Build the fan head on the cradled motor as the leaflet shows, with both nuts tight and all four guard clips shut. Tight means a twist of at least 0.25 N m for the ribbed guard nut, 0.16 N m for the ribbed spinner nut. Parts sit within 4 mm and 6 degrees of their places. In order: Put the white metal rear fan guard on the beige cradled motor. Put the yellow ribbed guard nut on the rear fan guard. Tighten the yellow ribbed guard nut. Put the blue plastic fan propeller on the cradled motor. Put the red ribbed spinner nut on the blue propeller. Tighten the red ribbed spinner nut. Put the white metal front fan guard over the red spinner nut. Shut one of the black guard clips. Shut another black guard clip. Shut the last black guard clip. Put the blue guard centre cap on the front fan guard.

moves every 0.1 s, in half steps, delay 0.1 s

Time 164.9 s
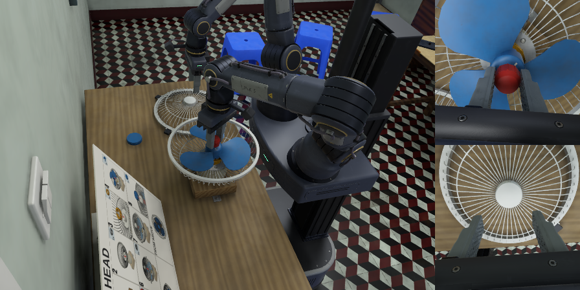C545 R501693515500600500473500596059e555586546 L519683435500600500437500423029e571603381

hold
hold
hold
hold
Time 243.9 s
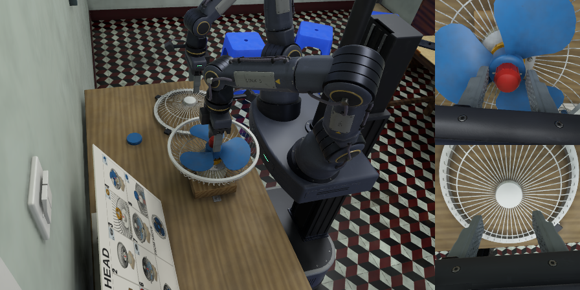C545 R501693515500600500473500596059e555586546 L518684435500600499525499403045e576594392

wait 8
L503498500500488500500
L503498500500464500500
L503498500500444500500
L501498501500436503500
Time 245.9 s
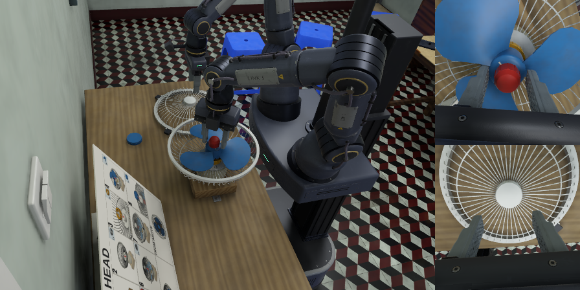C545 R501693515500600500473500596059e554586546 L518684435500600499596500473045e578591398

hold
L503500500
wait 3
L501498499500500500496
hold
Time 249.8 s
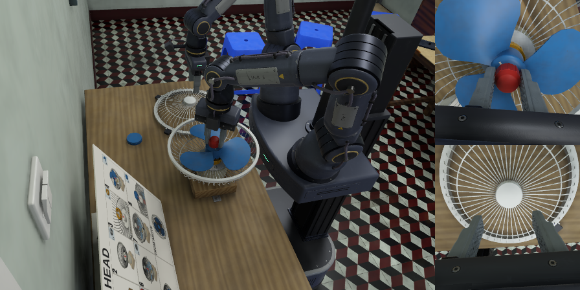C545 R501693515500600500473500596059e555586546 L518684435500600499593500464029e578591397

L501498501500510500500
L501498501500508500500
L503498500500510500500
L501498499500508500500
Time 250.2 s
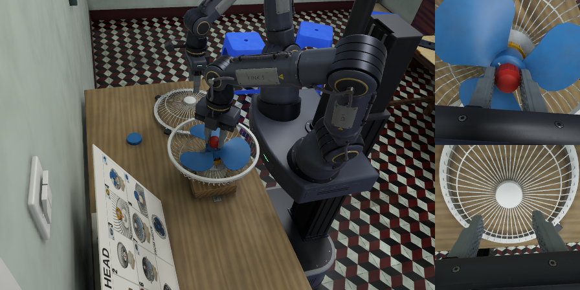C545 R501693515500600500473500596059e555586546 L518684435500600500590500457029e578591397

L501498499500508500500
L500498500500508500500
L501498501500508500500
L503498500500498500500
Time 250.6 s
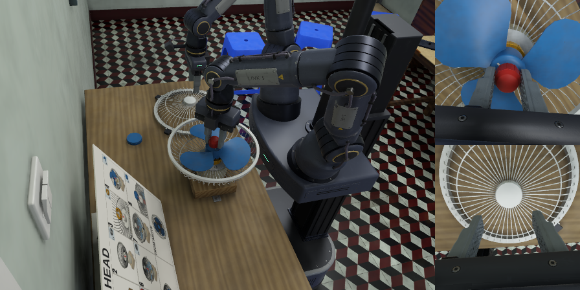C545 R501693515500600500473500596059e555586546 L518684435500600500588500452029e578591397

hold
hold
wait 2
L503498500500500500516
hold
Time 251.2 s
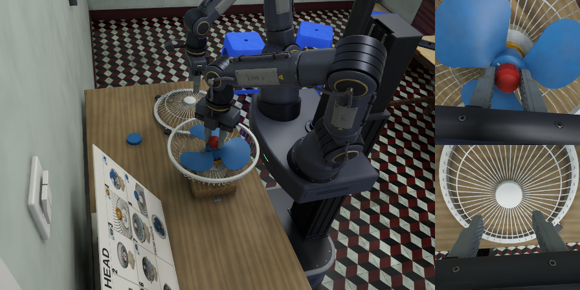C545 R501693515500600500473500596059e555586546 L518684435500600500588500453029e578591397

hold
hold
hold
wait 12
L500500500500494500500
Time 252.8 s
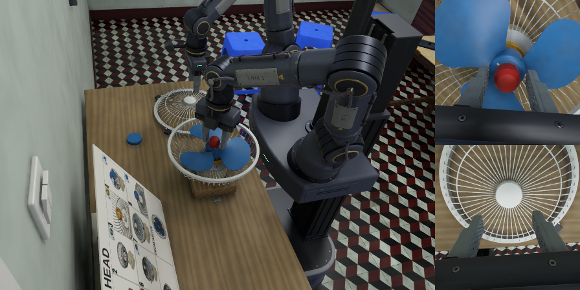C545 R501693515500600500473500596059e555586546 L518684435500600500589500454045e578591397

L500500500500478500500
L501500501500466500500
L503498500499470501500
L503498500500482500500
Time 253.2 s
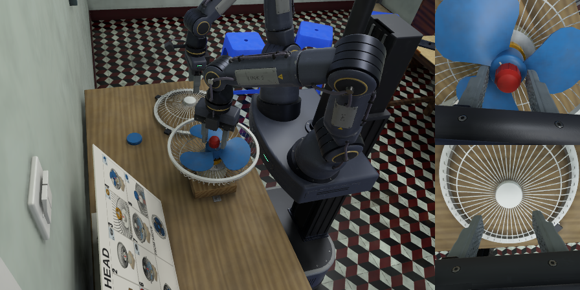C545 R501693515500600500473500596059e555586546 L518684435500600499596500471045e578591397

hold
hold
hold
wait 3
L503498500499500501460
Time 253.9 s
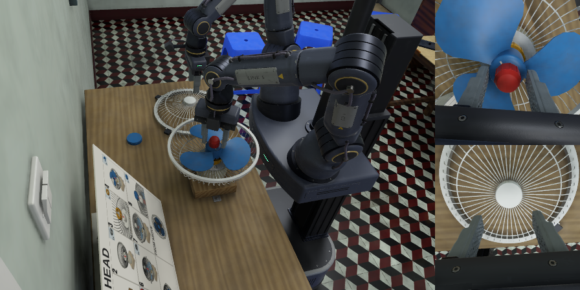C545 R501693515500600500473500596059e555586546 L518684435500600500596500473045e578591398

L503498500499500501460
L503500500501500501460
hold
L501498499500500500464
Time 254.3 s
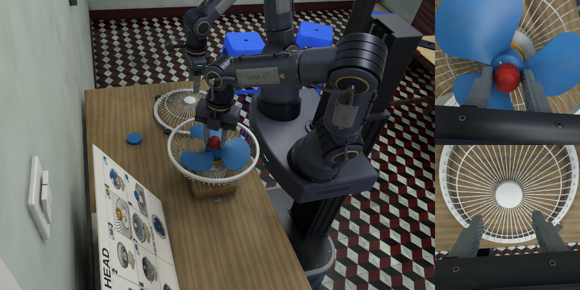C545 R501693515500600500473500596059e555586546 L518684435500600500596500473029e579591397

L503498500
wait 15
L500498500
L500498500501500501500
hold
hold
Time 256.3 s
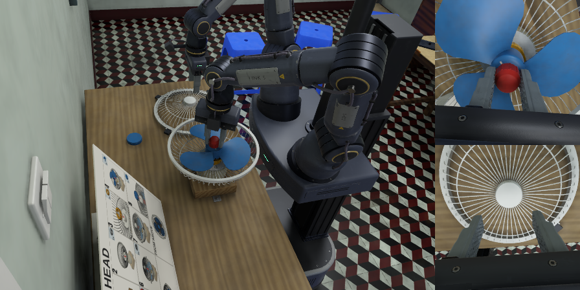C545 R501693515500600500473500596059e555586546 L518684435500600500596500473029e578591397

hold
L501498501500504500500
L501498501500514500500
L501498501500522500500
L503498500500520500500
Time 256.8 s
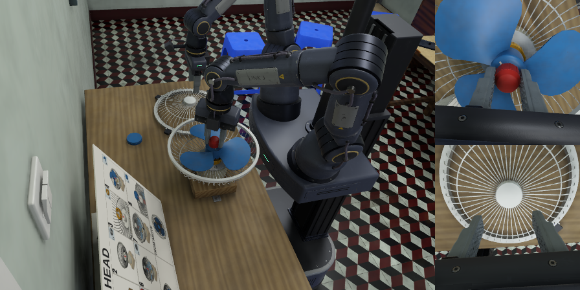C545 R501693515500600500473500596059e554586546 L518684435500600500594500466029e578591397

L503498500500516500500
L503498500500500500500
hold
hold
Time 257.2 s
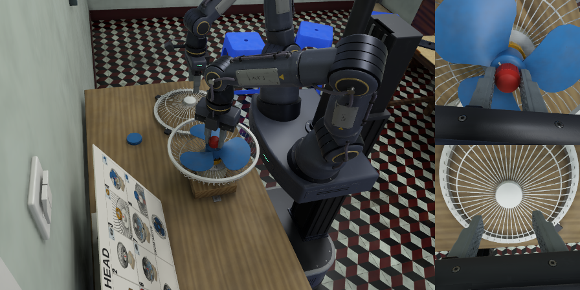C545 R501693515500600500473500596059e555586546 L518684435499600500593500462029e578591397

hold
hold
L501498501500498500516
hold
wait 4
